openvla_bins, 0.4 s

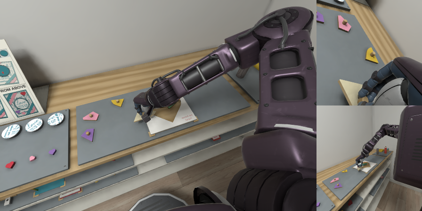R -58 28 560, 0 61 79, -75 -53 40, 4, tips 12 29 104, 20 45 105, 5 46 105, -9 36 48, -18 35 43. Base. Head -22 52. Camera 527, 0 -61 -79

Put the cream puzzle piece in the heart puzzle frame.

165 117 135 127 97 86 0 128 129 128 128 128 128 128 127 128 128 128 128 128 128 128 128 128 128 128 128
